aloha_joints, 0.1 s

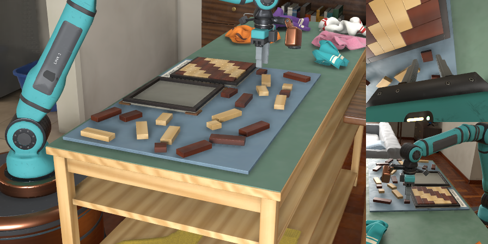R joints -13 23 79 0 78 31, 863 181 52, 0 0 -100, 32 95 0, 45. Camera 938 -1744 612, -17 91 -38, 98 18 -1
[-0.222, 0.400, 1.379, -0.002, 1.360, 0.545, 0.41]

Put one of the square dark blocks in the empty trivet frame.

[-0.223, 0.400, 1.384, -0.003, 1.355, 0.545, 0.41]
